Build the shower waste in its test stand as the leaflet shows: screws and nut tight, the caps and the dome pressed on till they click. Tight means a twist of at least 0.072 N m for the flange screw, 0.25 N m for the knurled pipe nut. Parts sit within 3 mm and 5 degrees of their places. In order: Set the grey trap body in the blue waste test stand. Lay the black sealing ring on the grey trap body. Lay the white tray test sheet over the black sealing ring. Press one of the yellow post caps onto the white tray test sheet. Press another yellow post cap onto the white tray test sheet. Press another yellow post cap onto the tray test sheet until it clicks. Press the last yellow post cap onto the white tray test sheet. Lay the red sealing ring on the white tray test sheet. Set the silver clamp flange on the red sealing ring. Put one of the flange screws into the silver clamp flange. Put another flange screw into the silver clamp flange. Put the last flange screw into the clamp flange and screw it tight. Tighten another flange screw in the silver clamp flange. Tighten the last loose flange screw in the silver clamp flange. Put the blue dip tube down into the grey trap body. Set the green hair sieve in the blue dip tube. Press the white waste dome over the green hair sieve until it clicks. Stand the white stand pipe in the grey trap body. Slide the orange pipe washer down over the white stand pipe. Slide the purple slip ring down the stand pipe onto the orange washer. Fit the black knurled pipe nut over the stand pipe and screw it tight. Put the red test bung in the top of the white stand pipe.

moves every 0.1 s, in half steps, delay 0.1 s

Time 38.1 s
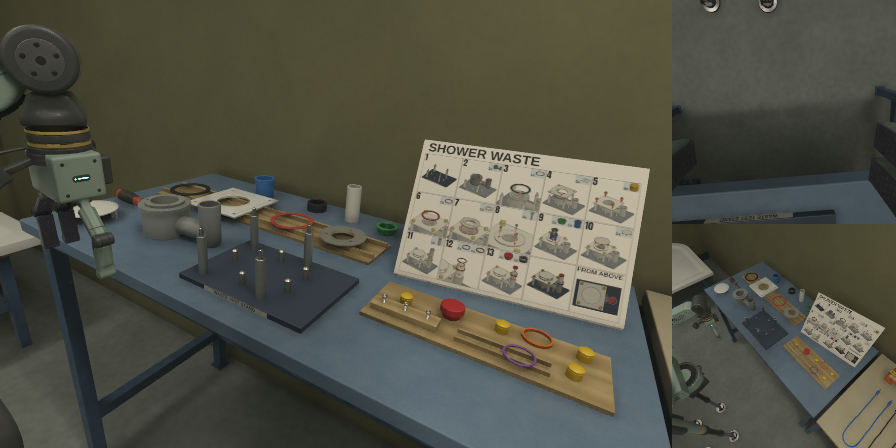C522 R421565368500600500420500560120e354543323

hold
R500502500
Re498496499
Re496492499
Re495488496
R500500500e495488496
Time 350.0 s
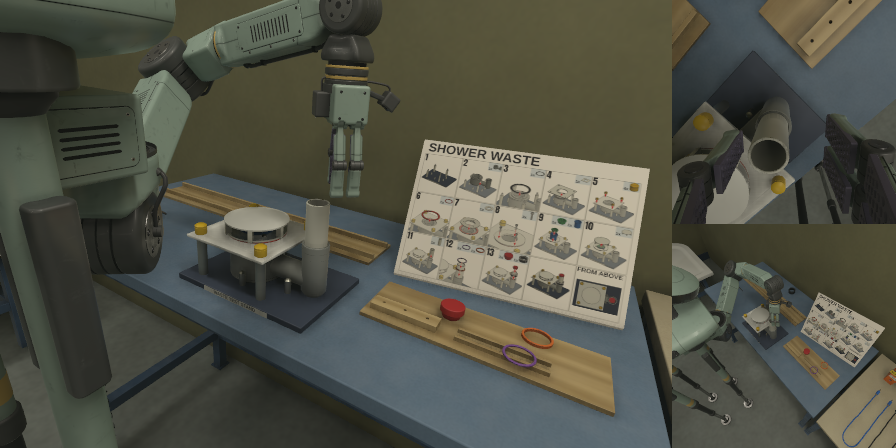C522 R512543404500600500523500403061e435508444

R628548464e638530497
R625554466e626528487
R626558468
R626558468
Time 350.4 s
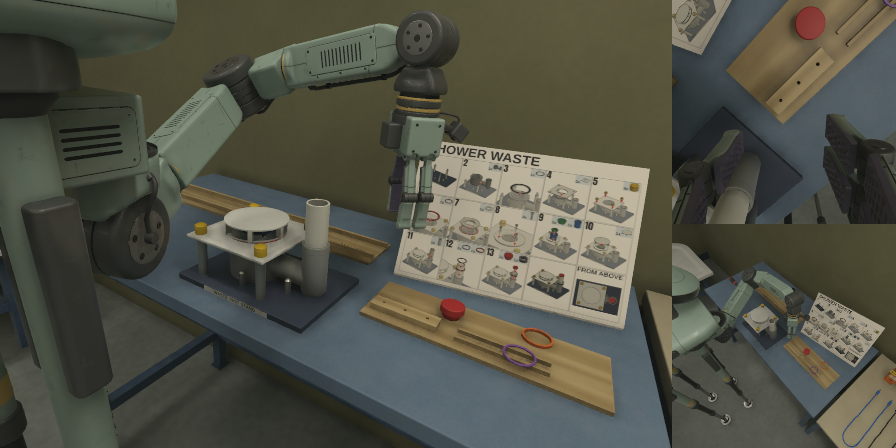C522 R538553397499600500523501403061e463513441

R627558466
R625560466
R623562467
R620564470499500497500
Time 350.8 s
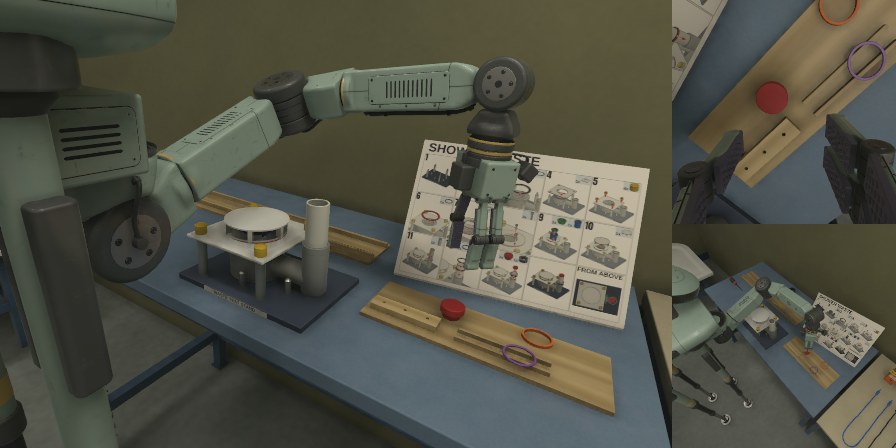C522 R561564391499600500523501403061e480516434

R618570470
R609576471
R590578477
R568574485
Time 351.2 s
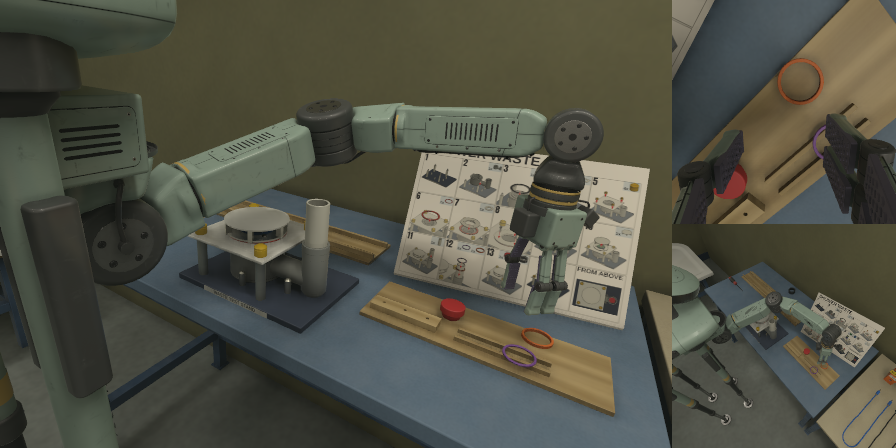C522 R586580384499600499523500403061e503528417

R538558494
R518540497
R504520501
hold
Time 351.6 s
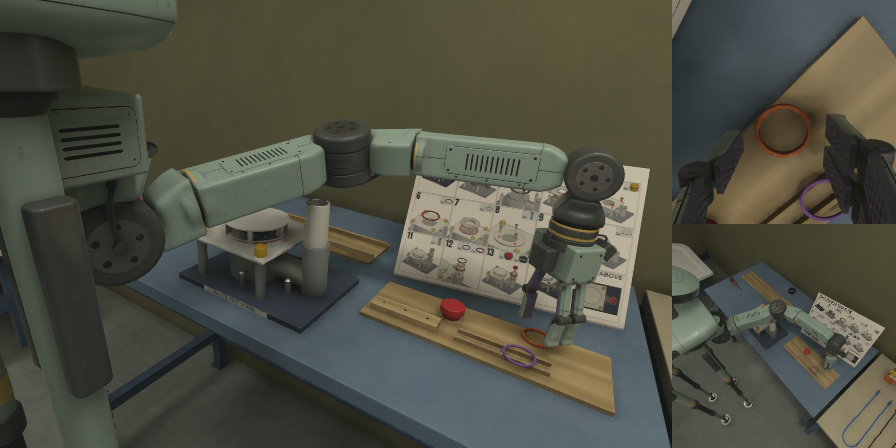C522 R591589383500600500523500403061e507533414

hold
hold
R500508500
R500516500
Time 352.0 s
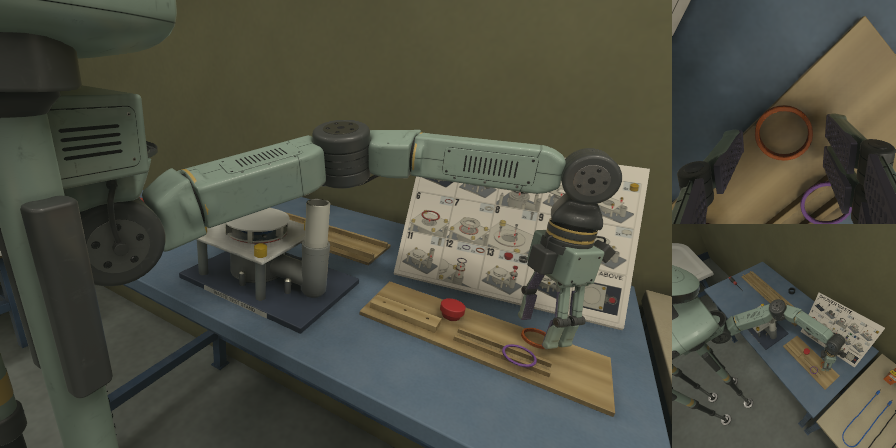C522 R591589383500600500523500403061e506533415

R500522500
R500520500
R500512500
hold
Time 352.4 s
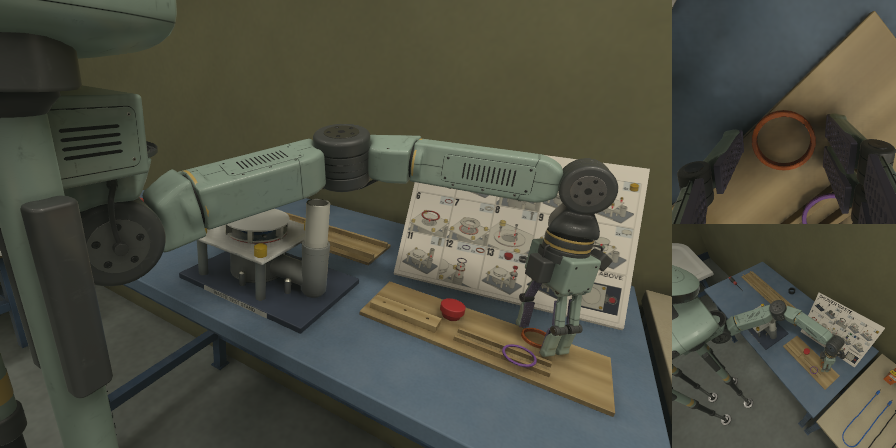C522 R591593383500600500523500403061e507535415

R500500500500500500460
R500500500500500500460
R500500500500500500460
R500502500500500500460
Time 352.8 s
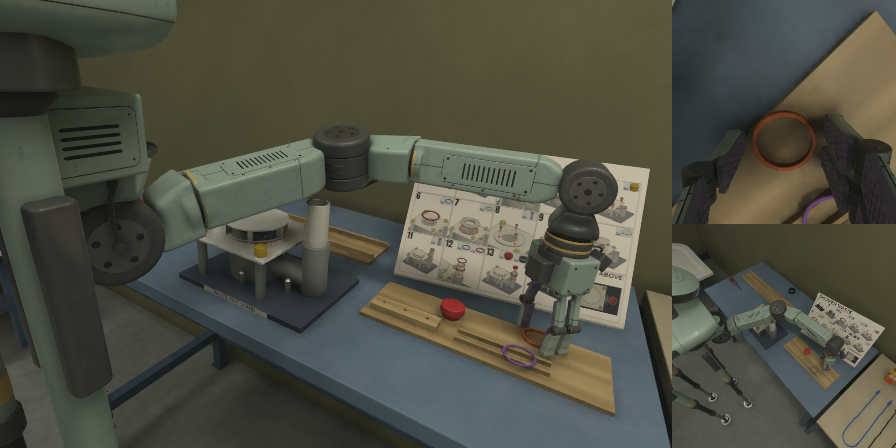C522 R591593383500600500523500403052e507535415

R500502500500500500460
R500504500500500500460
R500504500500500500490
R500504500500500500490
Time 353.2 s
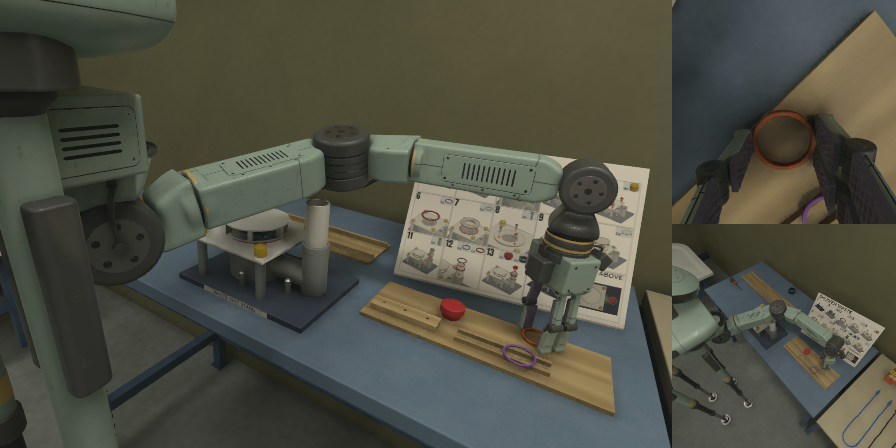C522 R591593383500600500523500403046e507535415

R500504500500500500490
hold
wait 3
R500490500
R496472501
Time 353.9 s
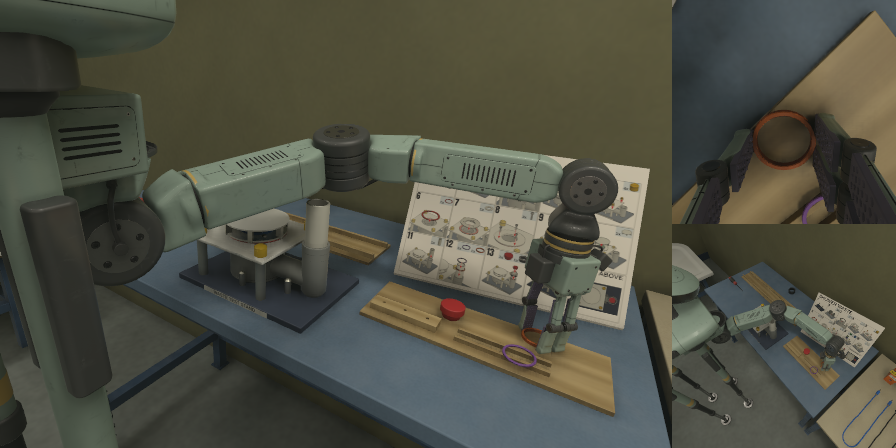C522 R591593383500600500523500403045e507535415

R479442506501506498500
R455422515501512498500
R425414522501518496500
R405420527499522496500
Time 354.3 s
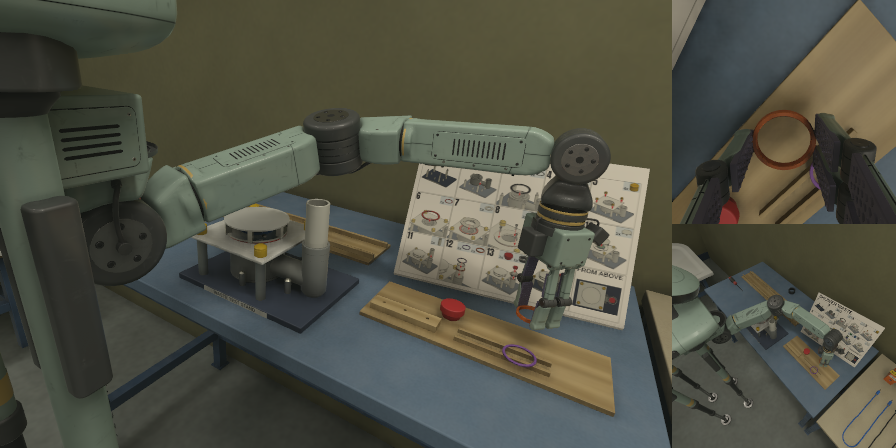C522 R585581385502600501518500402045e503529418

R391426531499526496500e405462576
R386432532499528496500e401472570
R384436531499530496500
R382440532499532496500
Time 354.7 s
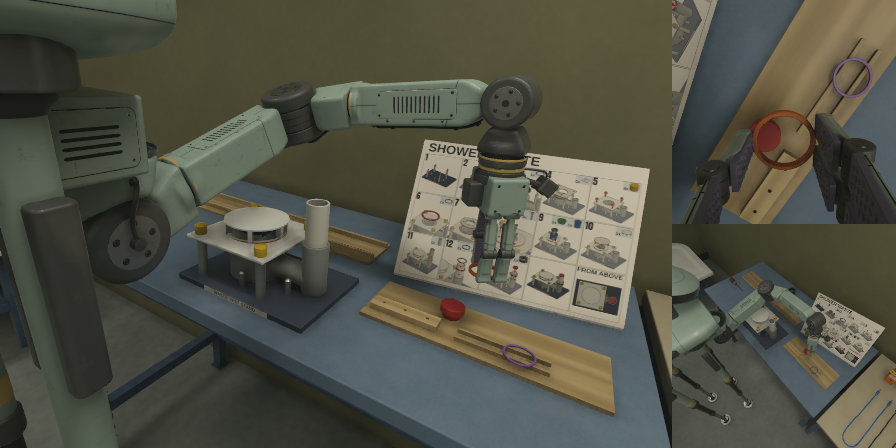C522 R560564392508600500496500400045e478519437

R382442532497532495500
R379442534498532493500
R380444532497532495500
R380444532497532495500e395522537
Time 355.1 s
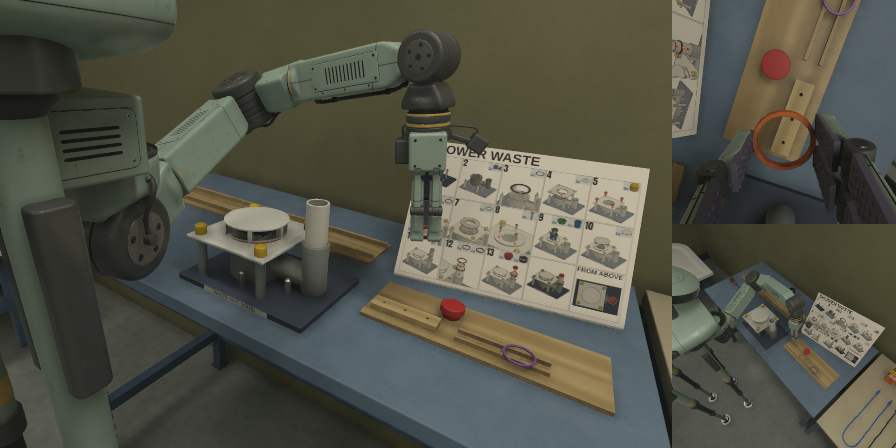C522 R535552398514599497474501403045e454518447

R380446532497530495500
R379452534497528497500e387516517
R380460532497524497500e378508506
R389474529496520499500e381506496
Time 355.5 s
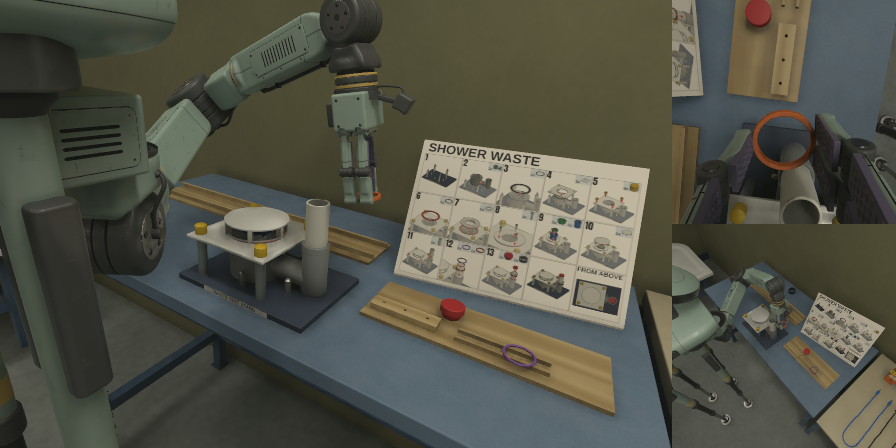C522 R510542405518598492455501410045e430522451

R414500524498516499500e398510491
R441524518497512501500e415510489
R470532509497506501500e444504490
R489528501e469498492
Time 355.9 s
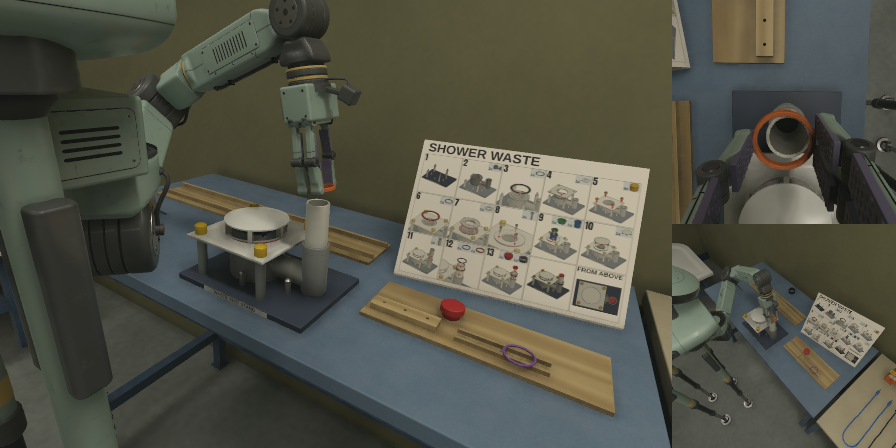C522 R497544408518598490448500414045e414524450

R498516499e487496496
hold
hold
hold
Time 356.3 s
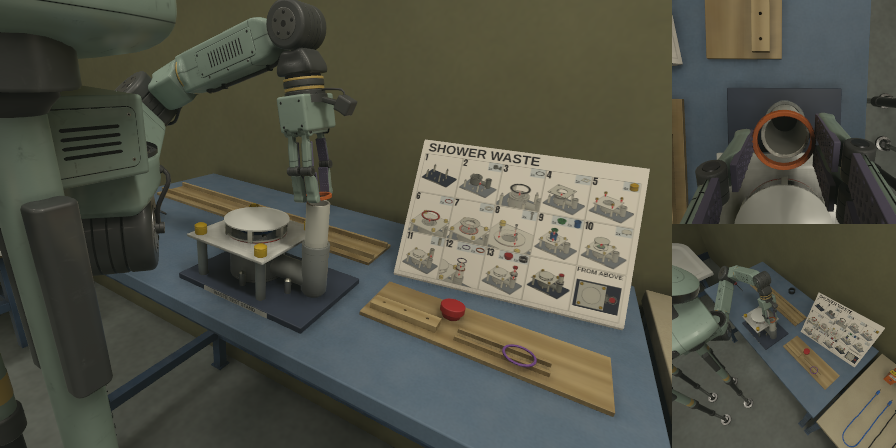C522 R496547408517598489448500415045e410523449

R498504499
R496508499
R498508499
R503504499
R506502496
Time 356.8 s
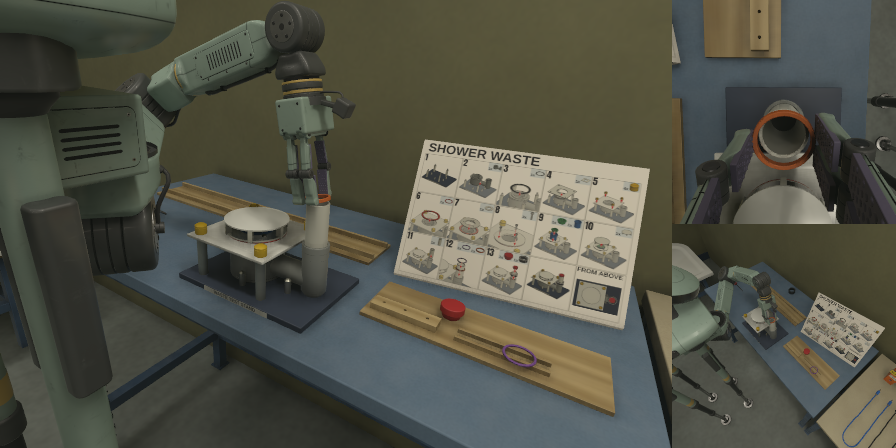C522 R496548408517598489448500415045e410524449

R506502494502500501500
R506504496504500506500
R505504497507500511500
R503504499510500516500
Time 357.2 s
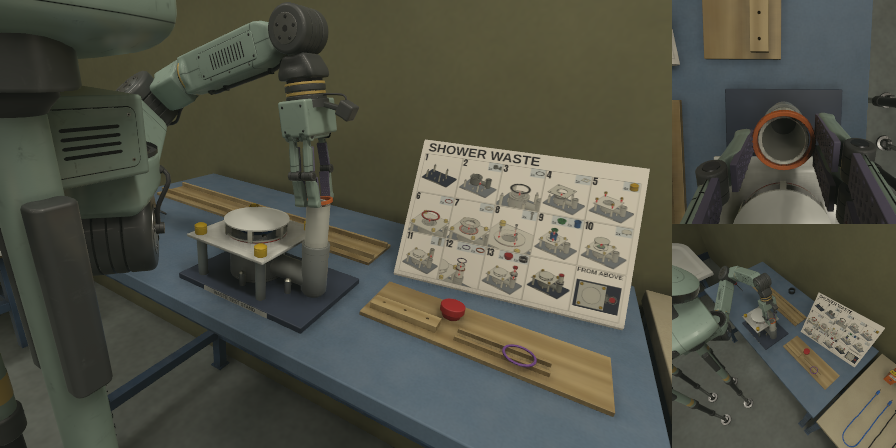C522 R497549407515598491448500415045e413521448

R500504500510500516500
R503506499510500516500
R502508501510500516500
R502506501507500511500
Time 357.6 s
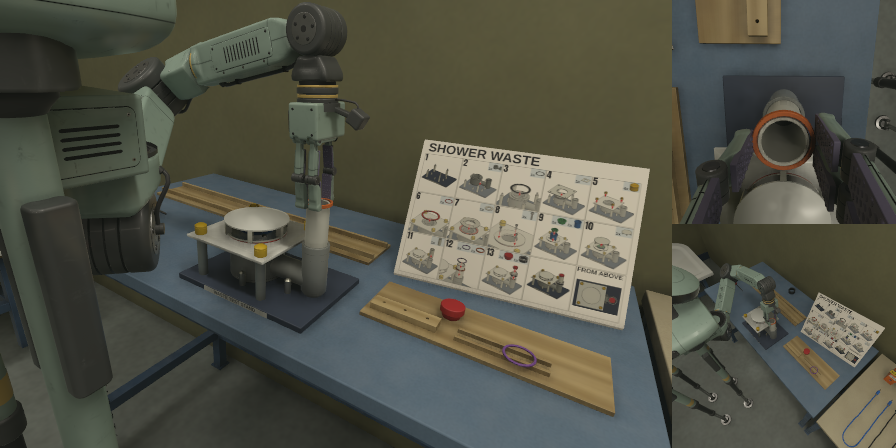C522 R498550407505600497448500415045e417516447

hold
hold
R497508501
R497516501
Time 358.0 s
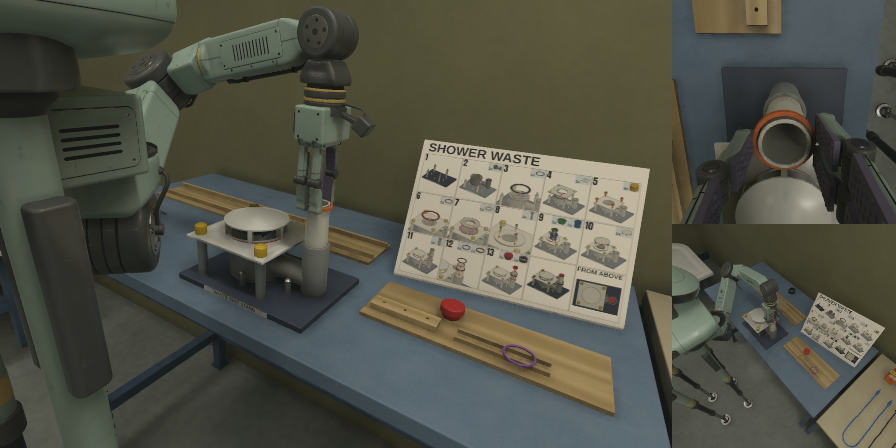C522 R498550407500600500448500415045e420513446

R497530501
R500542500
R500550500
R500550500
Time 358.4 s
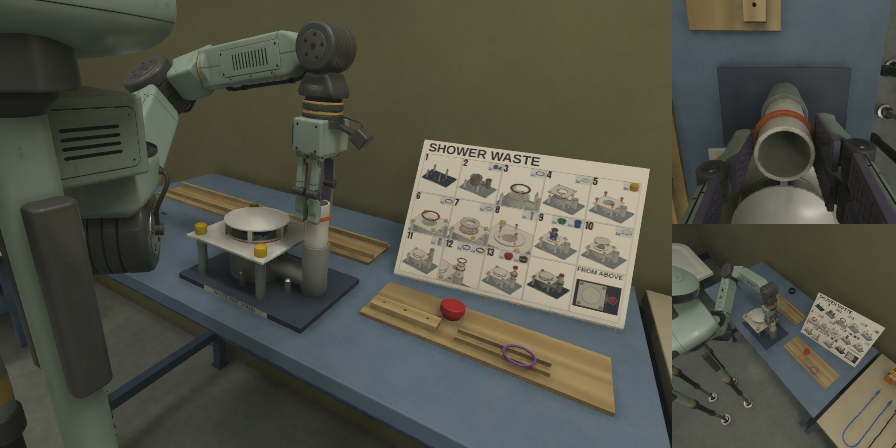C522 R498556408500600500448500414045e419516447

R500540500
R500532500
R500522500
R498514499
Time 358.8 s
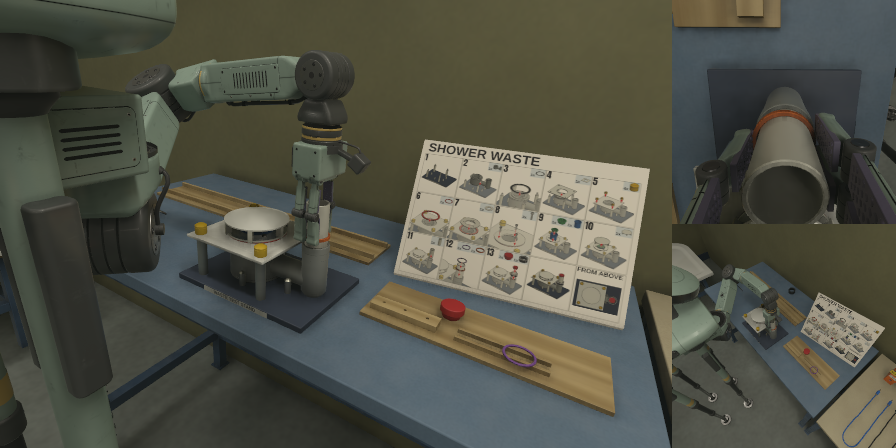C522 R498566407500600500448500415045e419520449

R500508500501500498500
hold
R500500500
hold
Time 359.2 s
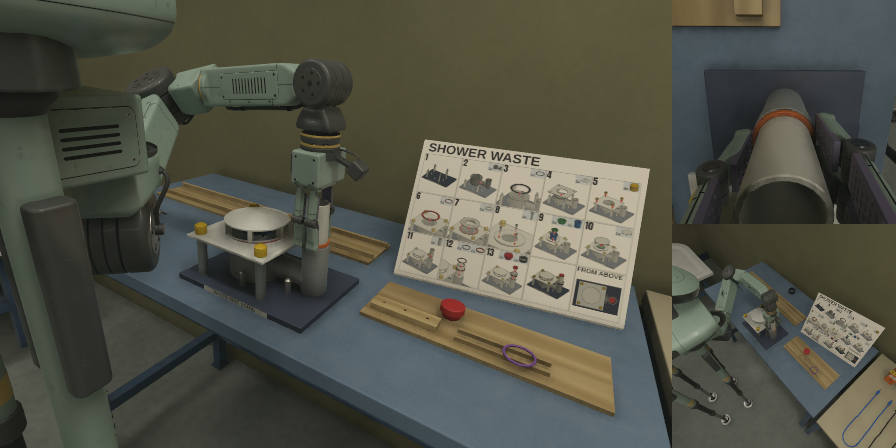C522 R497567407501600500448500415045e418521449

R500500500500500500515
R500500500500500500512
hold
hold
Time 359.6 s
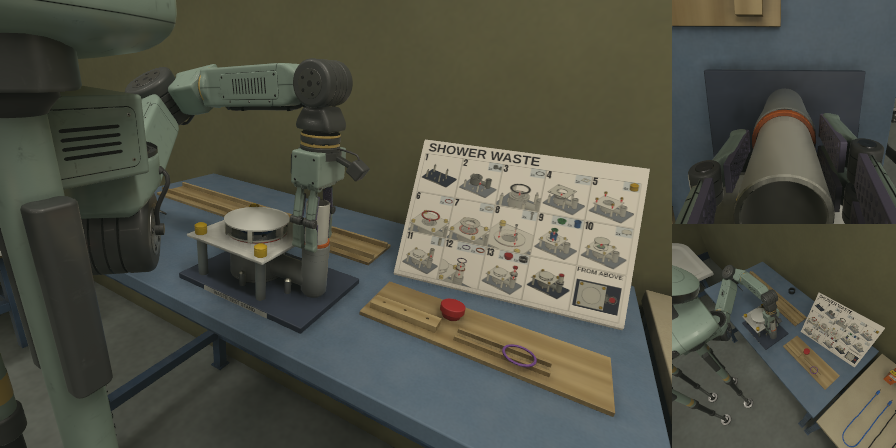C522 R497567408501600500448500415056e418521449

hold
hold
R500486500
R500466500
R500440500
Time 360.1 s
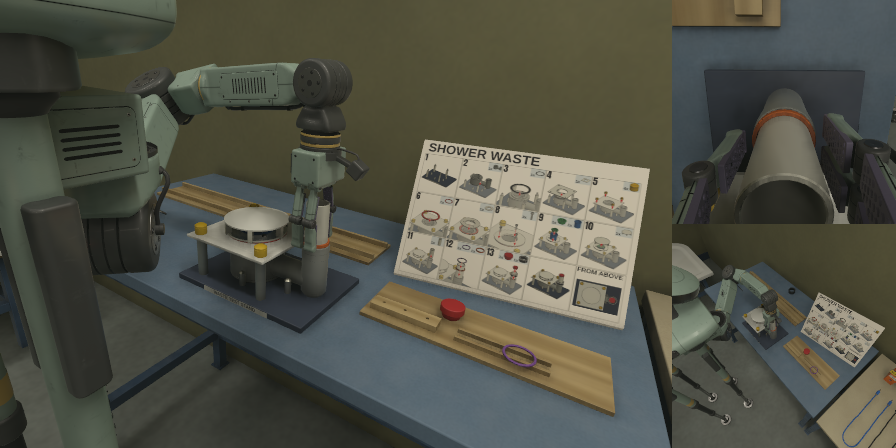C522 R497566407501600500448500415058e418520449

R500422500
R502412501
R507416498500500500504
R527438488
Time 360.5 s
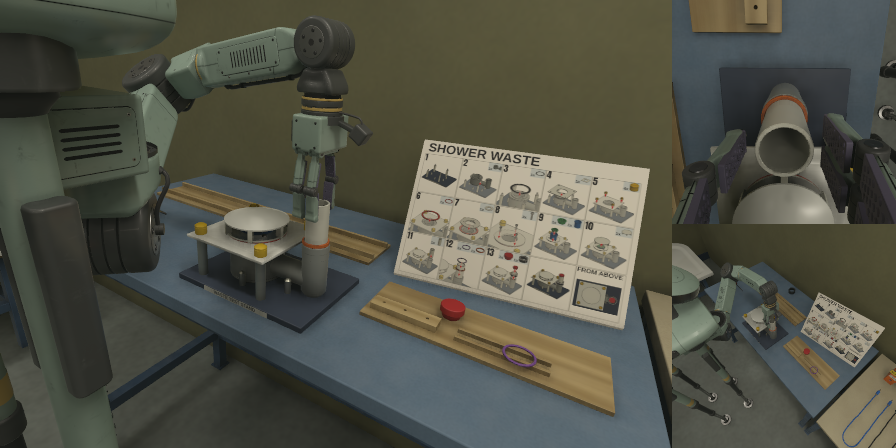C522 R497551408501600500448501415057e419514447

R552464477
R582496462e599488499
R605522451e626502500
R615542445e636514497
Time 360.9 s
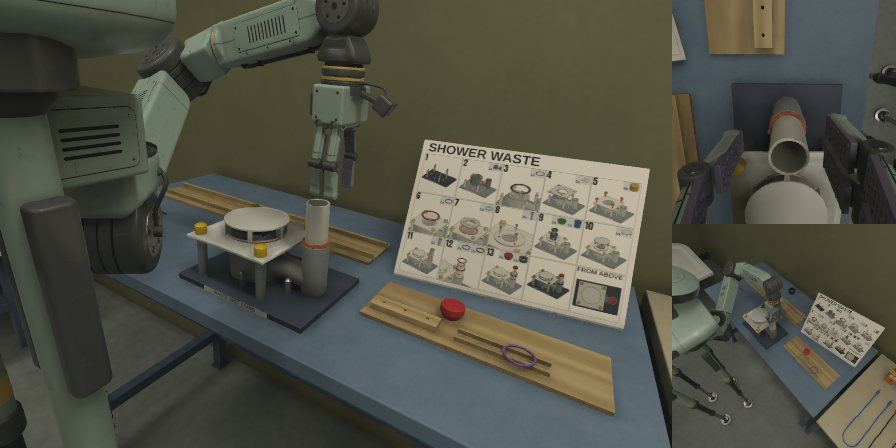C522 R510543402501600500448500415061e439509445

R614552447500500500500e633528492
R611556446e626530483
R613560447
R613562447
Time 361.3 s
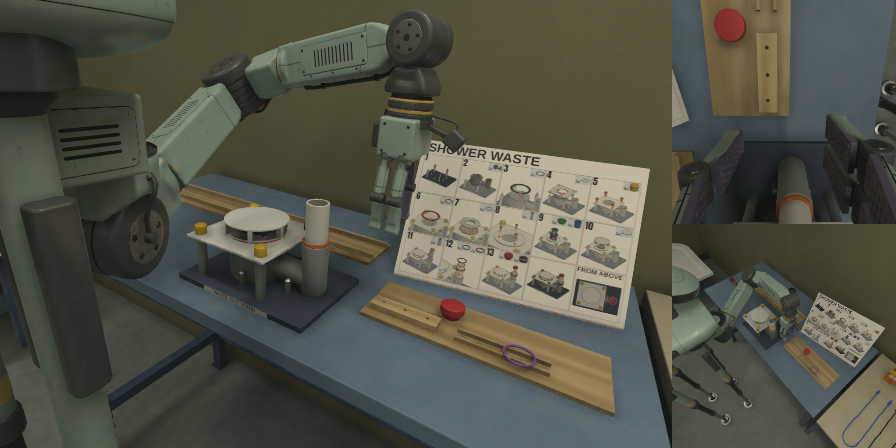C522 R531552392499600500448499415061e459512442

R614562447
R612564449
R607564449
R605572451
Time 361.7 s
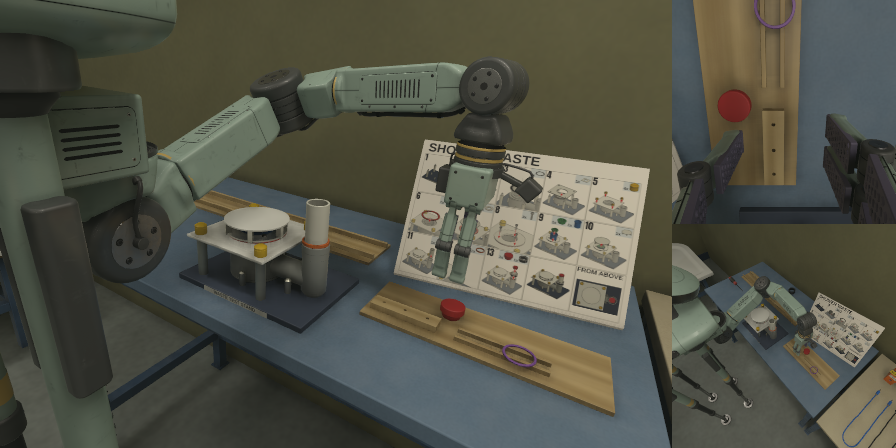C522 R557567380499600500448499415061e486518430

R599576455
R577578465
R553572473
R528556486
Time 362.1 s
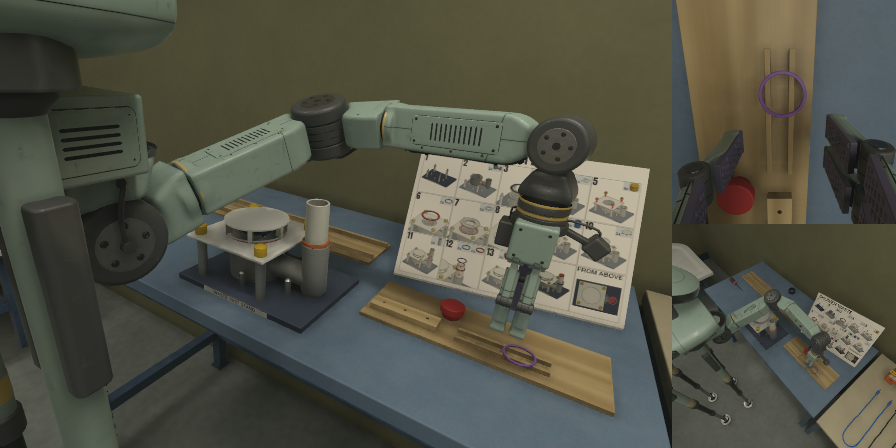C522 R573580372499600500448499415061e499525421

R512538496501500498500
R504520501
hold
hold
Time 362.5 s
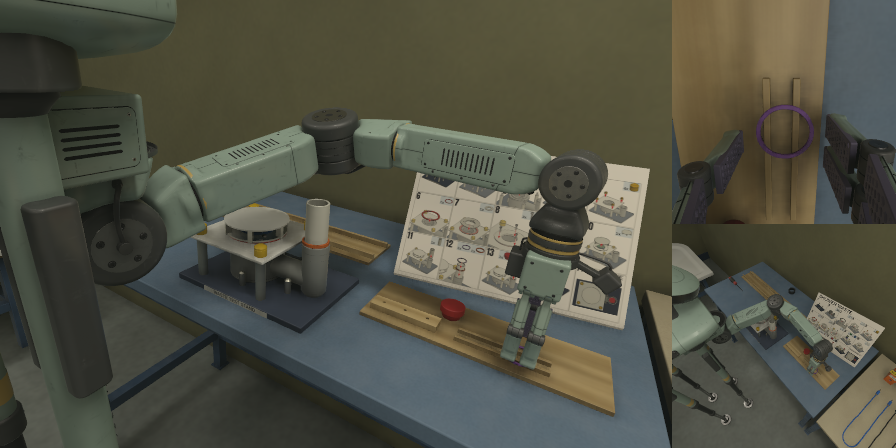C522 R577588370500600500448500414062e502529419

hold
R500506500
R501512498
R501518498
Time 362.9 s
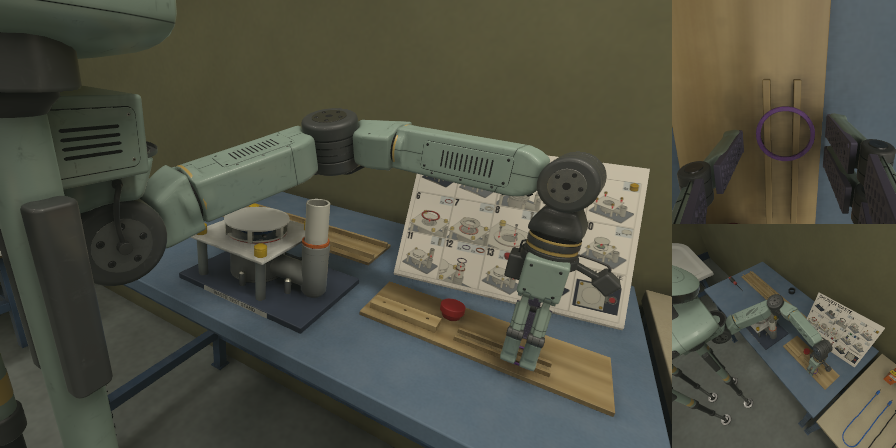C522 R577590370500600500448500414061e502530420

R500516500
R500510500
hold
hold
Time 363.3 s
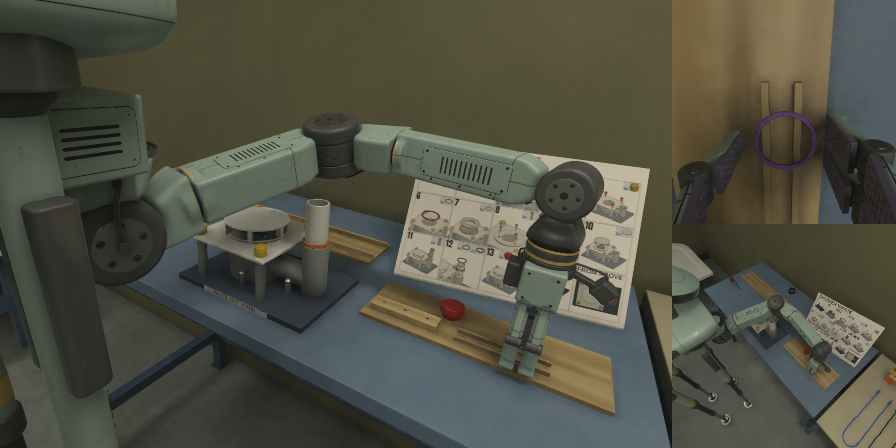C522 R577592370500600500448500414061e502531420

R500500500500500500460
R500500500500500500460
R500500500500500500460
R500500500500500500460
R500500500500500500460
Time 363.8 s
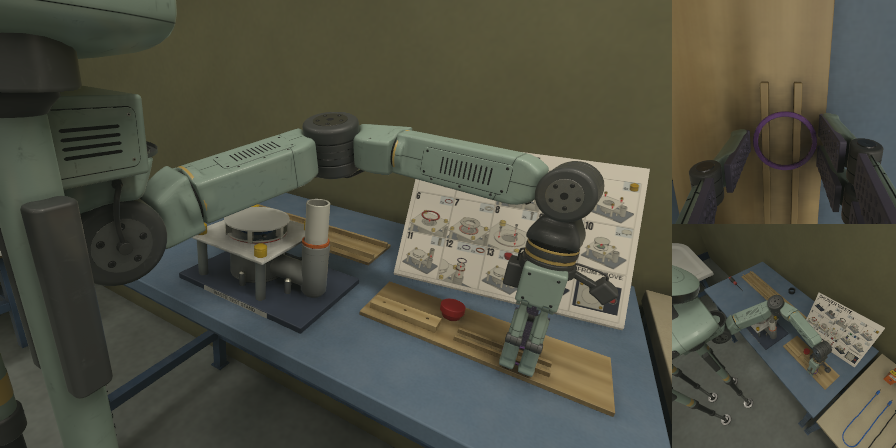C522 R577592370500600500448500414046e502531420

R500500500500500500490
R500500500500500500490
R500500500500500500490
hold
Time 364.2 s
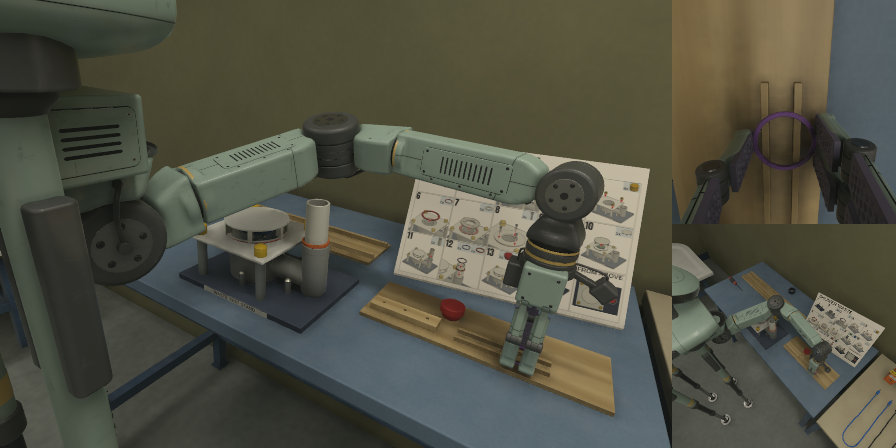C522 R577592370500600500448500414045e502531420

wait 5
R498492499
R498484499
R500470500
R500462500
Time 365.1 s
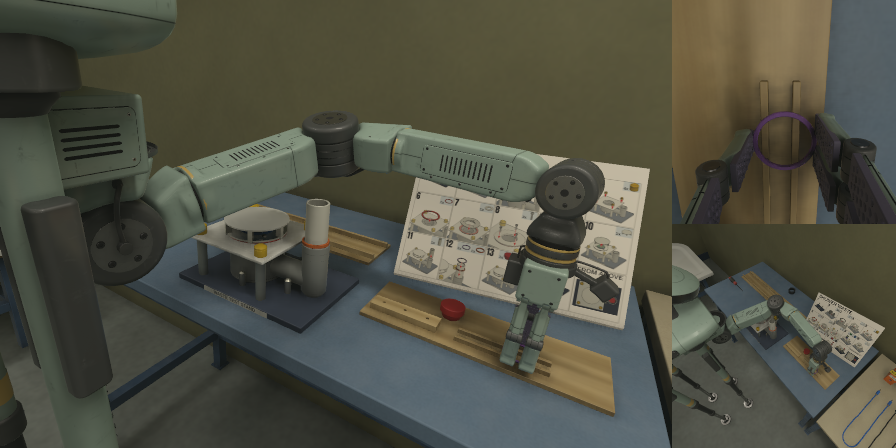C522 R577590370500600500448500414045e502529420

R500464500
R500476500
R500488500
hold
